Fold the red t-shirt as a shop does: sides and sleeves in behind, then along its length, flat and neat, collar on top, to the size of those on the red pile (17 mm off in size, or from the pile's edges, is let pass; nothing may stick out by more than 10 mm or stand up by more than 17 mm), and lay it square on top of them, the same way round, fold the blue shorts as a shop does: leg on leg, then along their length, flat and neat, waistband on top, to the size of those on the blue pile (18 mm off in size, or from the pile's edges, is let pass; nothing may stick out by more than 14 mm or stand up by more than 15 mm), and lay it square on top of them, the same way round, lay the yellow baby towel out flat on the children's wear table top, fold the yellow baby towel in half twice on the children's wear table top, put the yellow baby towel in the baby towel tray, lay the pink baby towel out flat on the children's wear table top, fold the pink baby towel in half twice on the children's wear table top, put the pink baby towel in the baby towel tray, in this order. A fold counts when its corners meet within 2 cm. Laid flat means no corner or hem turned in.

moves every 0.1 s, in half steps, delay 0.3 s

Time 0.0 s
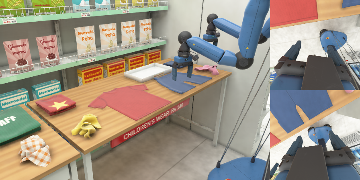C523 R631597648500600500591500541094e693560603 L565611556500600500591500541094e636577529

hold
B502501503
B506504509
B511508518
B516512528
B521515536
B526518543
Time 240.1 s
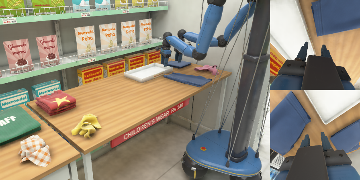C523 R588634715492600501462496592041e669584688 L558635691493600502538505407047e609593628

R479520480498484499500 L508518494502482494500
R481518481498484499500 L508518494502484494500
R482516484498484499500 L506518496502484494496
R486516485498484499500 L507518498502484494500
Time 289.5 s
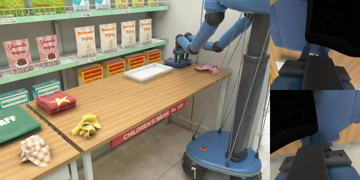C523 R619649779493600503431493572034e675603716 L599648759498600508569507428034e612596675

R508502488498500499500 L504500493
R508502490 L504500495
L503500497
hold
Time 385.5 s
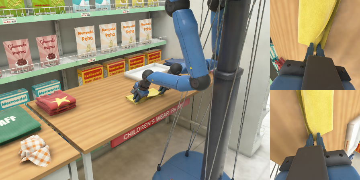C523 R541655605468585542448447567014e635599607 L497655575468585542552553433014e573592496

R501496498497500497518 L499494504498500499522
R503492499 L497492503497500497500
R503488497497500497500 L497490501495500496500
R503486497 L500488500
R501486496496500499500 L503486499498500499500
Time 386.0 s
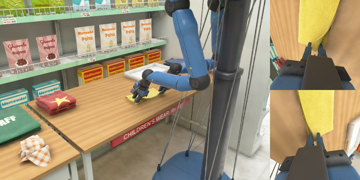C523 R542654605469586541448449568032e635599607 L497653576469586541552551432036e572592497

R503484497 L503484497497500497500
R503480497499500497504 L503482497497500497504
R503478497497500497500 L503478497496500499500
R501476498495500496500 L504478495497500497500
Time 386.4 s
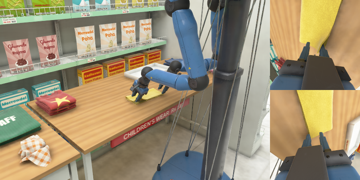C523 R542651604470587539447451569032e636599606 L497651576470587539553549431036e571593497

R500476500495500496500 L503476499497500497500
R499474502495500496500 L500476500495500496500
R499474504495500496500 L499476502495500496500
R497476503495500496500 L497476503495500496500
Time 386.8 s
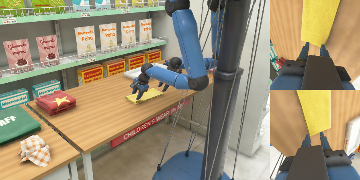C523 R542646604473589536446455571036e635599606 L498646575472589537554546430040e571593497

R494476506495500496500 L497476503493500496500
R490476509497500497504 L497476503493500496500
R490478509497500497500 L497478503495500496500
R492480510495500496500 L496478505495500496500
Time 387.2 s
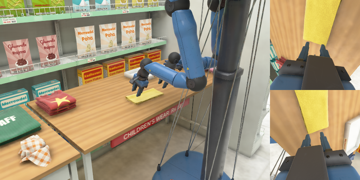C523 R542640604475591532444459572036e633599604 L497641575474591533555542428040e568595500

R492482512495500496500 L496480507497500497500
R490484511497500497500 L493482508497500497500
R492486512499500497500 L494486506497500497500
R493490508499500497500 L496488505497500497500
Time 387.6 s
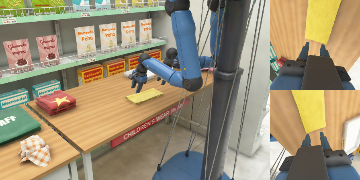C523 R540635607478593529443464574040e630600603 L496635576477593529557537426040e564596503

R496494505 L499494504
L499498502
hold
hold
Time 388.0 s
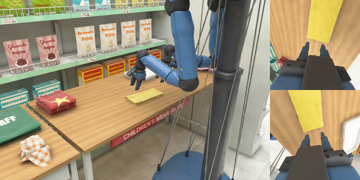C523 R538633609479594528442466574040e627600602 L495633577479594527557534426040e562597506

R495500496498506499500 L492498493
R488500492496514499500 L484496484500498500500
R484498490497516501500 L479496480498498499500
R484498490497516501500 L476496477498498499500
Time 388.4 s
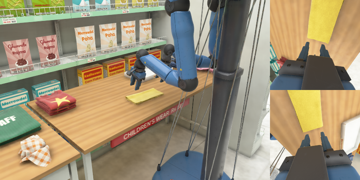C523 R538633609480594528443466575040e626600602 L495633577479594527557534426040e562597506

R484500490496518499500 L470494475499496497500
R480500489496520501500 L469492473
R479502487497522501500 L468492470498498499500
R479500487496522501500 L467492468496496499500
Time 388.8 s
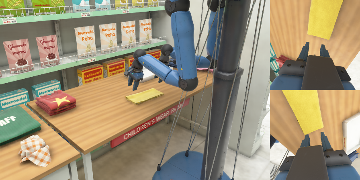C523 R535633607483595528453468582040e620600601 L490632573479594526559533426040e562598510

R477500486496524501500 L463494466496496499500
R477500486496526501500 L461494466496496499500
R475500485496526501500 L463492466496496499500
R473502485496526501504 L463492466498496499500
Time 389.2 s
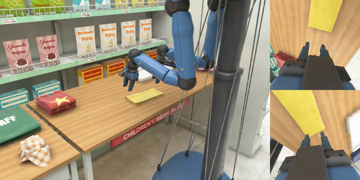C523 R530633604487595527468470590040e612600600 L483630566480595524561531427040e560599515

R474502483496528501500 L465494467498496499500
R474502483494528500500 L465494467496496499500
R472502482494530500500 L466494470497496497500
R472502482495530503500 L467492472
